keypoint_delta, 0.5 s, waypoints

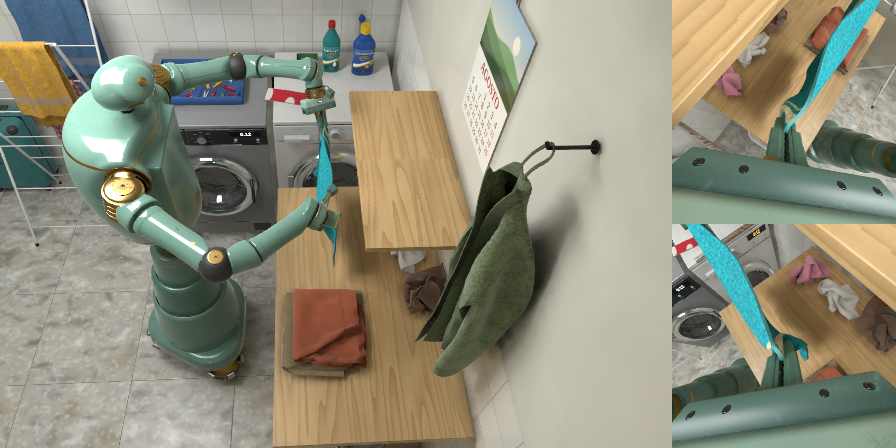R 14 1254 979, 22 80 56, 93 0 -37, 3. L -2 1221 1338, 23 85 -48, -90 -1 -44, 3. Base. Camera 2450, 3 80 60, 100 -3 0

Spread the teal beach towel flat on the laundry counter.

R519502499501506490493506494 L508541512513492494505492491
